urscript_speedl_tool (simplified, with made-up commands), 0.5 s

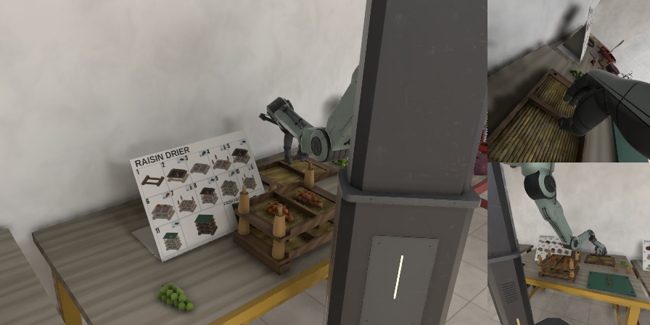R 213 711 1632, 0 100 0, 78 0 62, 39, tips 19 27 148, 31 84 150, 8 85 150, -13 48 80. Base. Camera 782, 0 41 91, 100 -1 0

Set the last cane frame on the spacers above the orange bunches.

speedl(in_tool([-0.004, 0.002, 0.053, 0.00, -0.02, 0.00]), a=5)
rq_move(187)
set_thumb([0.000, 0.008, 0.000])
set_index([0.000, -0.008, 0.000])
set_middle([0.000, -0.010, 0.000])
set_ring([0.000, 0.000, 0.000])
set_base([0.000, 0.000, 0.000])
